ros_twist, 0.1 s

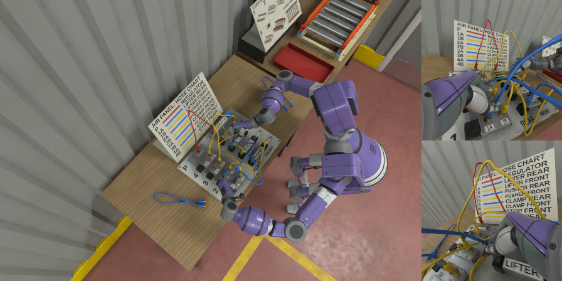R 558 13 934, 29 73 -63, 93 -37 0, 0, tips 15 39 126, 16 54 126, 6 44 69, -10 40 61. L 524 225 934, -45 -58 -68, -79 61 0, 0, tips 15 -39 126, 17 -54 126, 6 -44 68, -10 -40 60. Base. Camera 544 693 2370, 8 -42 -90, -99 -14 -2

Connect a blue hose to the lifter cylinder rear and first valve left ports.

right_twist: {linear: {x: -0.005, y: -0.005, z: -0.011}, angular: {x: 0.00, y: 0.00, z: 0.00}}
right_gripper: {position: 0.000}
right_thumb: {thumb_x: 0.000, thumb_y: 0.000, thumb_z: 0.000}
right_index: {index_x: 0.000, index_y: 0.000, index_z: 0.000}
right_middle: {middle_x: 0.000, middle_y: 0.000, middle_z: 0.000}
right_ring: {ring_x: 0.000, ring_y: 0.000, ring_z: 0.000}
left_twist: {linear: {x: 0.000, y: 0.000, z: 0.000}, angular: {x: 0.00, y: 0.00, z: 0.00}}
left_gripper: {position: 0.000}
left_thumb: {thumb_x: 0.000, thumb_y: 0.000, thumb_z: 0.000}
left_index: {index_x: 0.000, index_y: 0.000, index_z: 0.000}
left_middle: {middle_x: 0.000, middle_y: 0.000, middle_z: -0.017}
left_ring: {ring_x: 0.000, ring_y: -0.010, ring_z: -0.013}
cmd_vel: {linear: {x: 0.000, y: 0.000}, angular: {z: 0.00}}
